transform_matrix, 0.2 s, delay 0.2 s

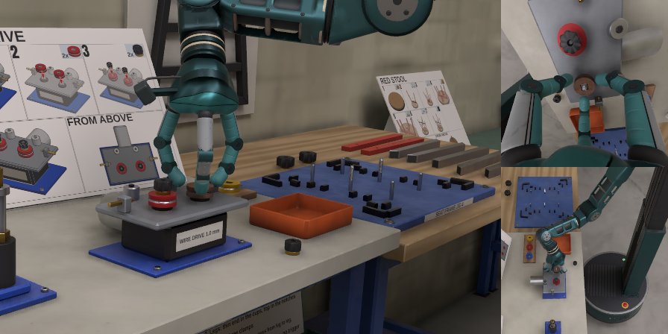R 396 317 98, 0 0 -100, 80 -60 0, 42, tips 0 -30 152, 25 14 152, -25 15 152. Camera -408 1066 356, 67 -71 -21, -72 -70 6
matrix: 0.599 0.801 -0.003 0.396 0.801 -0.599 -0.003 0.317 -0.004 -0.001 -1.000 0.098; gripper: 0.042; thumb: 0.000 -0.030 0.152; index: 0.025 0.014 0.152; middle: -0.025 0.015 0.152

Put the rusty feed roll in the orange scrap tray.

matrix: 0.599 0.801 0.003 0.395 0.801 -0.599 0.004 0.317 0.005 0.000 -1.000 0.089; gripper: 0.033; thumb: 0.000 -0.024 0.152; index: 0.020 0.011 0.152; middle: -0.023 0.013 0.152
